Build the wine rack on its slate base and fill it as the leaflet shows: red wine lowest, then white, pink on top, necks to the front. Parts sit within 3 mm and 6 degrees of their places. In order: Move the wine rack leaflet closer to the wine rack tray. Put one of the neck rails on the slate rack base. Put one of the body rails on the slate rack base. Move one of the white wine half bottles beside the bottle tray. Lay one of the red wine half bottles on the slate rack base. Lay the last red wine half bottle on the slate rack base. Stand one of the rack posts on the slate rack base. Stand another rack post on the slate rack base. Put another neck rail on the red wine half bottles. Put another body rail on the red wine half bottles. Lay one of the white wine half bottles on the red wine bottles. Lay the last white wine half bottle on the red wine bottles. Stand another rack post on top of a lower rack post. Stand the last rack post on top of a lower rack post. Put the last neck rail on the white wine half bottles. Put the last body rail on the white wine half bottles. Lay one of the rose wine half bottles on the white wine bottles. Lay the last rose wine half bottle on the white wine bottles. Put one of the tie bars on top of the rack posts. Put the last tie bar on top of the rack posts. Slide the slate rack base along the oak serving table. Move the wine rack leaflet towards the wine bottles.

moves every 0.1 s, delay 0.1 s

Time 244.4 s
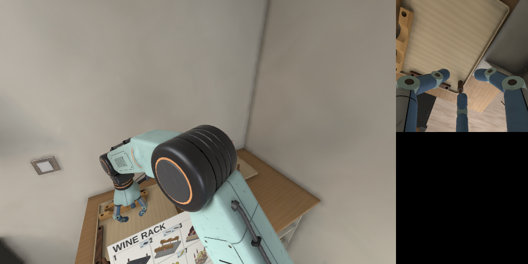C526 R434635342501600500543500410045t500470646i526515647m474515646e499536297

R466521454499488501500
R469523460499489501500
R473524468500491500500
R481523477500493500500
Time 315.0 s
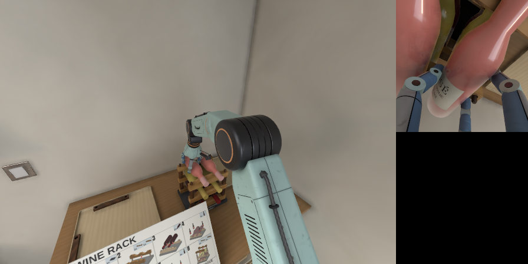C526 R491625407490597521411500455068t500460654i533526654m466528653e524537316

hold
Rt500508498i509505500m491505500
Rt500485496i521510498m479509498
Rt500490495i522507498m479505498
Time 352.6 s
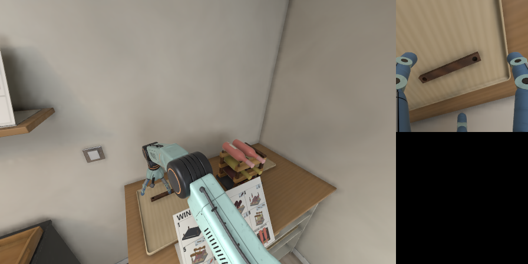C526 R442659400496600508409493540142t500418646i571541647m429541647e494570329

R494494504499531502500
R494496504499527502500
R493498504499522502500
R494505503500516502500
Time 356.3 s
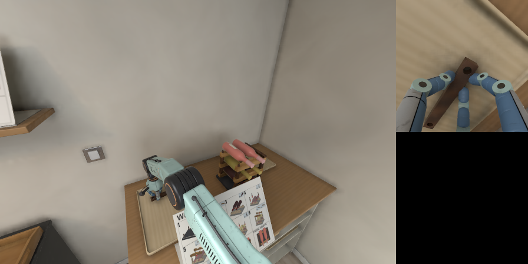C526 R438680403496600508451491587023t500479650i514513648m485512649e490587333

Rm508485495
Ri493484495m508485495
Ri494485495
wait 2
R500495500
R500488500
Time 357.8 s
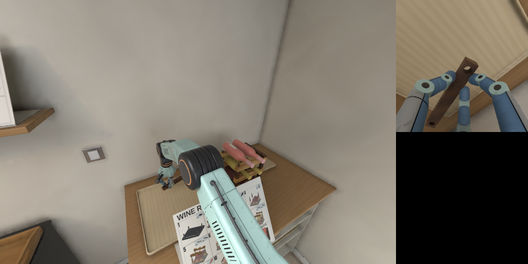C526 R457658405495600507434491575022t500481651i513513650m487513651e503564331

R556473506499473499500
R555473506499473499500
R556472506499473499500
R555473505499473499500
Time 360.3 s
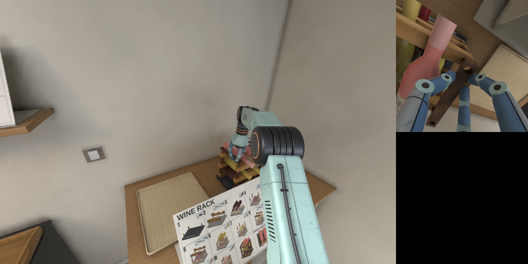C526 R553620415493600497411492455021t500481651i513513650m487513651e549549331

R500504501502501500500
R501503501502501499500
R501504500
R500505500
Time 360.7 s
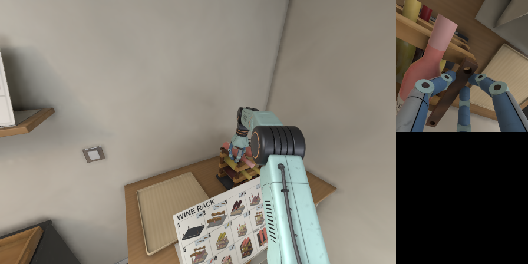C526 R553622416494600499411494456021t500481651i513513650m487513651e549548331

R500506500
R500506500
R500506500
R500506500
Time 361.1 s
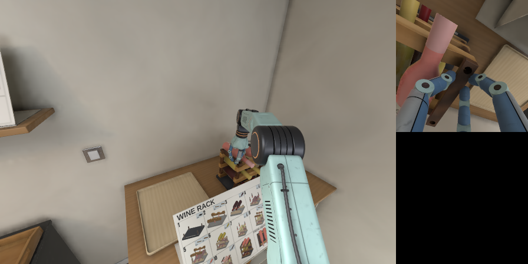C526 R553624416494600499411494456021t500481651i513513650m487513651e549549331

R500505500
R499504500
R499503500
hold
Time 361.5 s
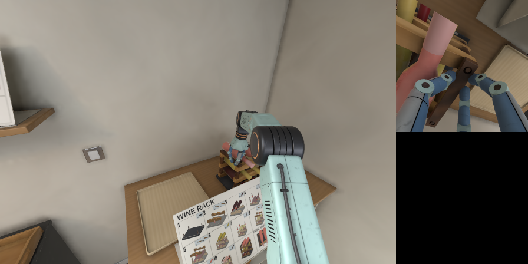C526 R553626416494600499411494456021t500481651i513513650m487513651e549549331

hold
Rt500498499i511507501m489506501
Rt500490497i509505499m491505499
Rt500490497
Rt500490496i510505499m490505499
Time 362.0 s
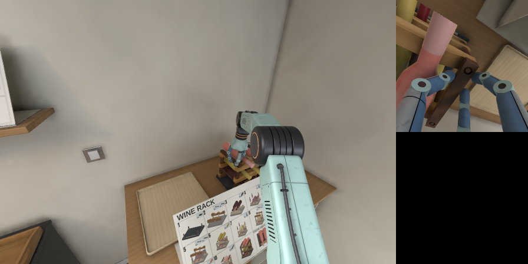C526 R553626416494600499411494456034t500476650i519516650m481517650e549549331

Rt500496499i510503499m490503499
Rt500503499i508501498m492501498
Rt500509501i505500499
Rt500509500i502499499
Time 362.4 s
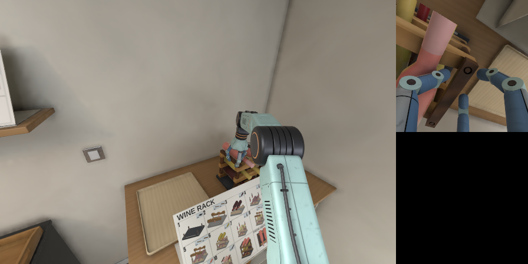C526 R553626416494600499411494456049t500472647i528519648m471519648e549549331

Rt500504500m499499499
Rt500500499i501499499m499499499
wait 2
R501495500
R501488499
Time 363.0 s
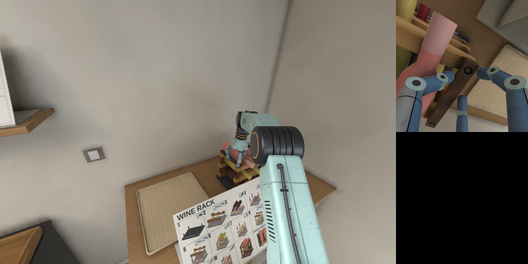C526 R553626416494600499411494456046t500477647i530518647m470518647e549549331

R501477498
R501471498
R501474498
R501483498
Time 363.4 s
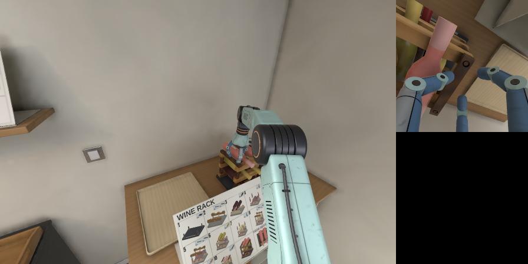C526 R554618415494600499411494456046t500477647i530518647m470518647e549547330

R500491499
hold
hold
hold
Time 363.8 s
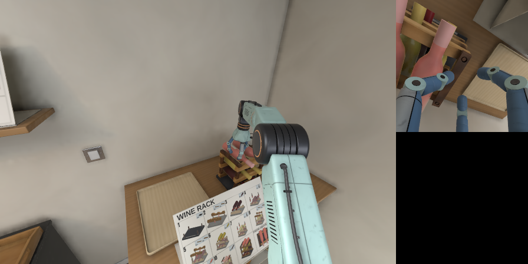C526 R554613415494600499411494456046t500477647i530518647m470518647e549546329

Rt500488500i510506500m490506500
Rt500481500i520511501m480511501
Rt500481500i520511501m480511501
Rt500485500i520511499m480511499
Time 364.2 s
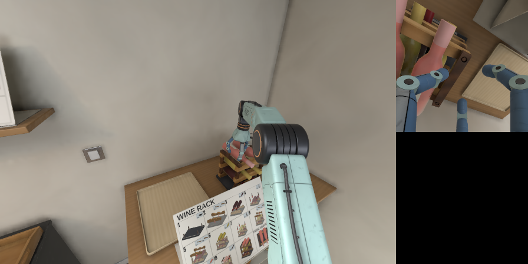C526 R554613415494600499411494456064t500468647i538522648m462522647e549546329

Ri514508498m486508498
hold
hold
Rm498501500
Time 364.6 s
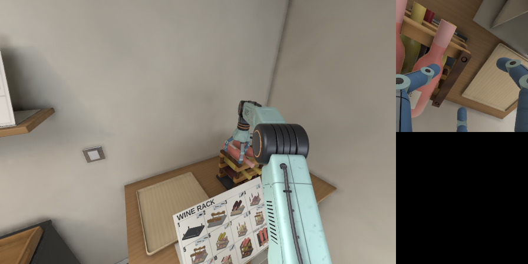C526 R554613415494600499411494456105t500453647i558534647m442534646e549546329

hold
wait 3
R495498497
R488496494500499500500
R477492488500498500500
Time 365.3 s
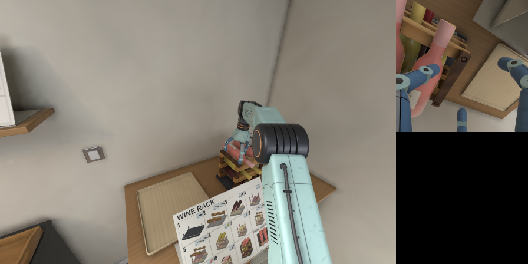C526 R553613414494600499411494456107t500453647i559534646m440535647e548546328

R466489483
R456487477500501500500
R449486474499503500500
R447486473499503501500
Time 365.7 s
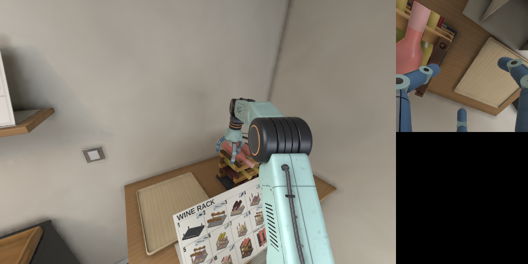C526 R539608407494600499411494455107t500453647i559534646m440534647e542538321

R447487473500502501500
R449487474500502500500
R451488475
R457492478499500501500
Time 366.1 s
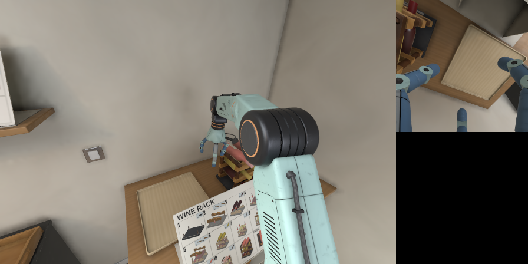C526 R516602396494600500409494458107t500453647i559534646m440534647e534531310

R464496482499498501500
R473504487499497501500
R483511492
R492513496500499500500
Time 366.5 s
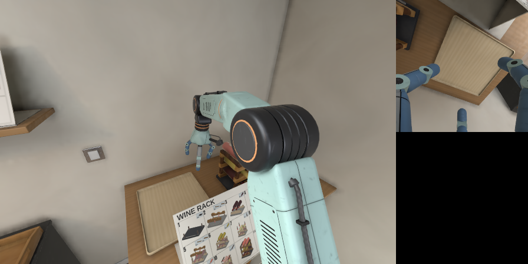C526 R501601388494600499410494457107t500453647i559534646m440534647e529529305

R498509499
hold
R500501500
hold
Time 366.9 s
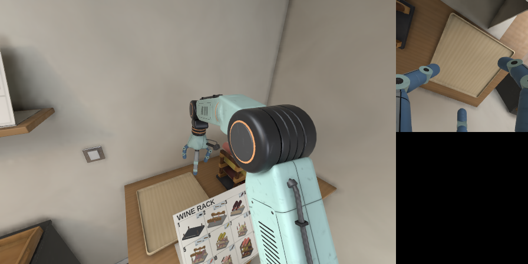C526 R498605386494600499410494456107t500453647i559534646m440534647e528529305

hold
B500499500
B500498500
B499496500
B499493500
B499490500
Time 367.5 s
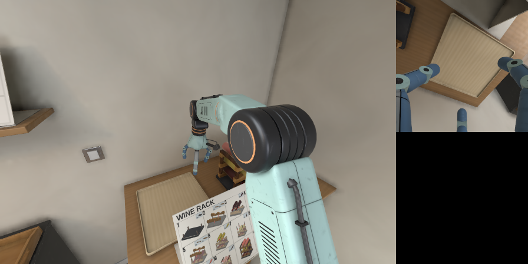C526 R498605386494600499410494456107t500453647i559534646m440534647e529529305

B498488500
B498487500
R500500500 B498485500
B497482500
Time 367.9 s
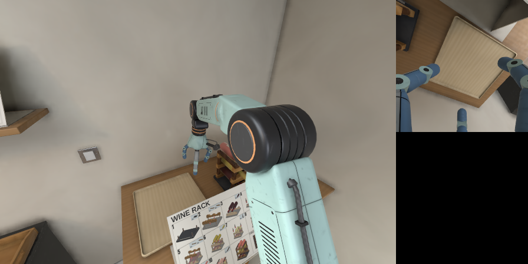C526 R498605386494600499410494456107t500453647i559534646m440534647e528529305

B497480500
B497478500
B497477500
B496475500
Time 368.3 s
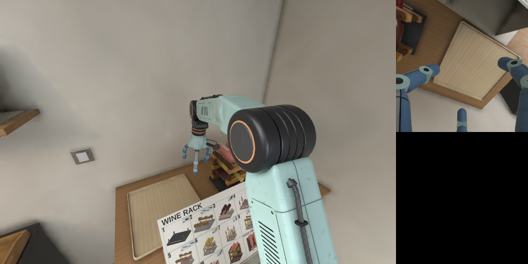C526 R498605386494600499410494456107t500453647i559534646m440534647e528529305

B496473500
B496470500
B496469500
B495468500
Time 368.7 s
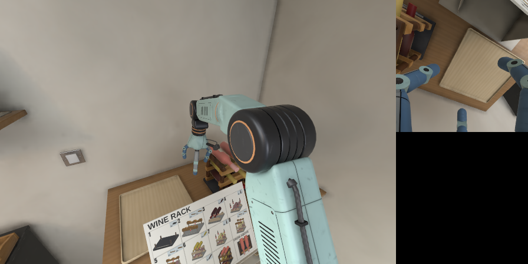C526 R498605386494600499410494456107t500453647i559534646m440534647e528529306

B495467500
B495466500
B495464501
B494463501
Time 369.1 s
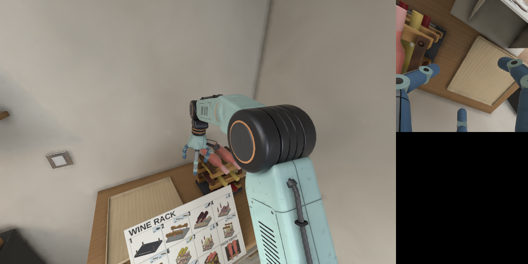C526 R498605386494600499410494456107t500453647i559534646m440534647e529529306

B494461500
B494462500
B495461500
B495461500
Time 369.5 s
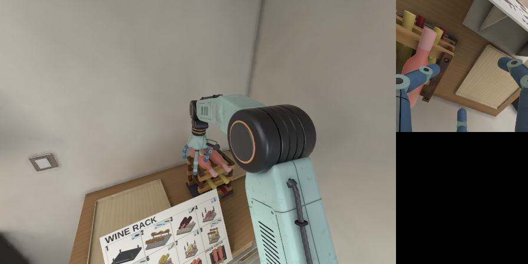C526 R498605386494600499410494456107t500453647i559534646m440534647e530529306

B494460500
B494460500
B494460500
B494459500
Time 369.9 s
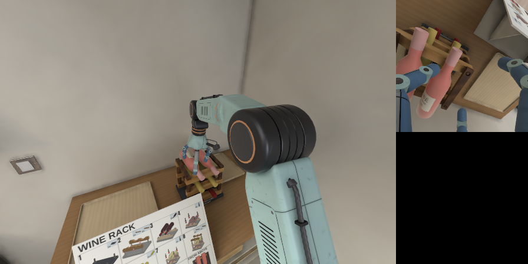C526 R498605386493600499410494456107t500453647i559534646m440534647e528529305

B494460500
B494460500
B494460500
B494461500
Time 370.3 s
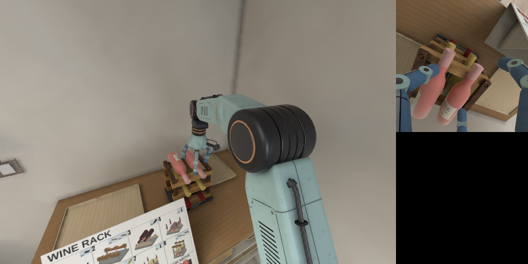C526 R498605386494600499410494456107t500453647i559534646m440534647e529529305

B495462500
B495463500
B495464500
B495465501
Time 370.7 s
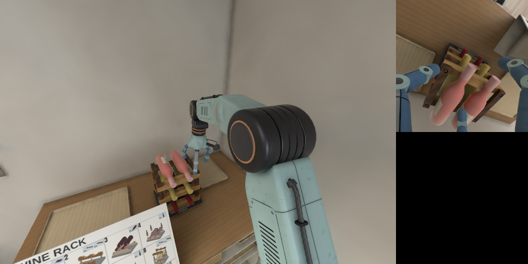C526 R498605386494600499410494456107t500453647i559534646m440534647e528529305

B495465501
B495466500
B495468500
B495470500
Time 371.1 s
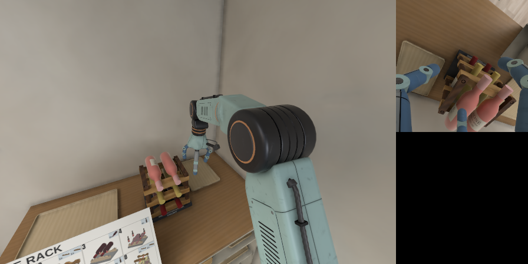C526 R498605386494600499410494456107t500453647i559534646m440534647e528529305

B496471500
B496472500
B496475500
B496477500
